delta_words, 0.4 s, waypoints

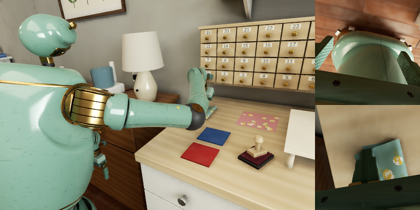R 222 396 927, 30 87 39, 80 0 -60, 0. L -369 677 792, 0 100 0, 81 0 -58, 110. Camera 1212, -3 37 93, 100 9 0

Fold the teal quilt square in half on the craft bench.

R left 3 up 16 near 4 tipaway 0 open 1 L right 0
